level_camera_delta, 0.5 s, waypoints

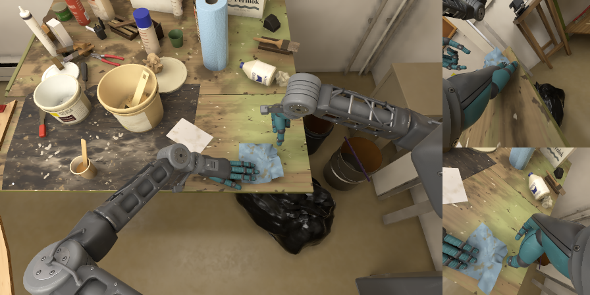R 144 688 391, 1 93 -38, -5 38 93, 29, tips 15 16 124, 15 77 126, 6 43 75, -10 40 66. L -21 826 306, 16 98 10, -99 15 3, 36, tips 56 -104 74, 27 -150 88, 4 -161 92, -18 -148 92. Base. Camera 1587, -3 89 46, 100 4 0

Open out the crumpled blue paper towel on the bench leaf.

R499500500499500500500t500500500m500500499r500500501 L494510497499499505485i501510512m501511514r501507509 B500500500
